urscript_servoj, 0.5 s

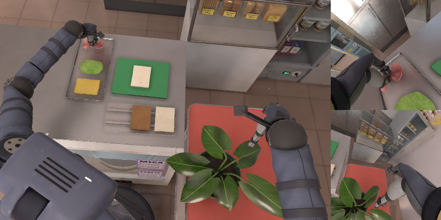R joints -11 131 32 107 111 -62 39, 497 -293 412, 0 0 -100, 100 0 0, 96, tips 15 -12 123, 21 106 124, 4 106 125, -13 107 122, -28 104 102. L joints 51 49 -39 64 44 -61 27, 668 501 61, 1 0 -100, -93 -37 -1, 3, tips 16 -33 124, 24 -51 125, 6 -51 124, -10 -41 57, -22 -40 52. Torso joints 756. Base. Camera 110 -158 1072, 39 16 -91, 52 -85 7
servoj([-0.1843, 2.2838, 0.5568, 1.8744, 1.9365, -1.0789, 0.6818]) # right
rq_move(0) # right
set_thumb([0.015, -0.012, 0.123]) # right
set_index([0.021, 0.106, 0.124]) # right
set_middle([0.004, 0.106, 0.125]) # right
set_ring([-0.013, 0.107, 0.122]) # right
set_little([-0.028, 0.104, 0.102]) # right
servoj([0.8873, 0.8628, -0.6773, 1.1126, 0.7594, -1.0655, 0.4722]) # left
rq_move(247) # left
set_thumb([0.016, -0.033, 0.124]) # left
set_index([0.024, -0.051, 0.125]) # left
set_middle([0.006, -0.051, 0.124]) # left
set_ring([-0.010, -0.041, 0.057]) # left
set_little([-0.022, -0.040, 0.052]) # left
set_torso([0.756])
set_base([0.000, 0.000, 0.0000])

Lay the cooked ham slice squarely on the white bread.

servoj([-0.1849, 2.2835, 0.5562, 1.8751, 1.9355, -1.0778, 0.6824]) # right
servoj([0.9283, 0.8937, -0.6822, 1.2114, 0.9852, -1.1025, 0.1507]) # left
rq_move(255) # left
set_thumb([0.016, -0.042, 0.121]) # left
set_index([0.023, -0.047, 0.123]) # left
set_middle([0.006, -0.047, 0.123]) # left
set_ring([-0.011, -0.043, 0.056]) # left
set_little([-0.022, -0.042, 0.051]) # left
set_base([0.000, 0.000, -0.0002])
